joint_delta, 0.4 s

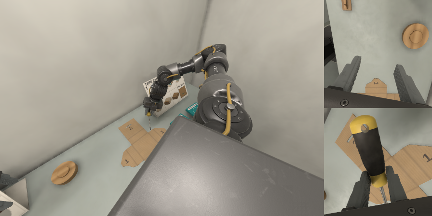R joints 95 79 -116 119 -50 -10 -9, 428 -442 186, 29 20 -94, -68 -65 -34, 27. L joints 115 16 -112 105 -69 20 61, 501 124 339, 0 0 -100, 89 -45 0, 56. Torso joints 872. Base. Head -58 46. Camera 93 -69 749, 37 -59 -72, -85 -53 0

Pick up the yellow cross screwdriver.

R465437526542573460410473 L502484498479499505467500 B500500500
